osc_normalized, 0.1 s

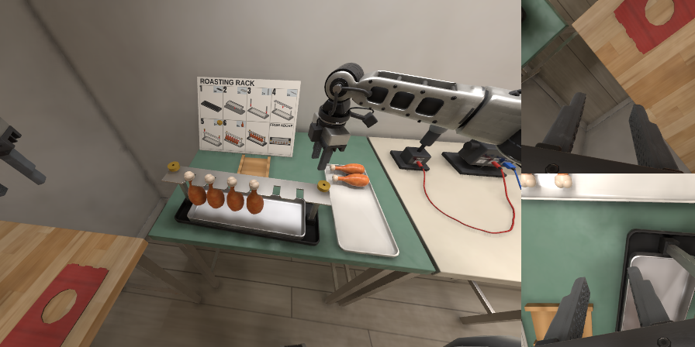R 484 -199 167, 0 0 -100, -100 -6 0, 40. L 367 437 252, 0 0 -100, -46 89 0, 45. Base. Head -4 46. Camera 120 -6 500, 69 -5 -72, -7 -100 0

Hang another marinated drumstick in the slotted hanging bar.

[0.064, -0.126, -0.080, 0.003, 0.002, -0.073, 0.28, 0.000, 0.000, 0.000, 0.000, 0.000, 0.000, 0.17, 0.000, 0.000, 0.000, 0.000, 0.000]
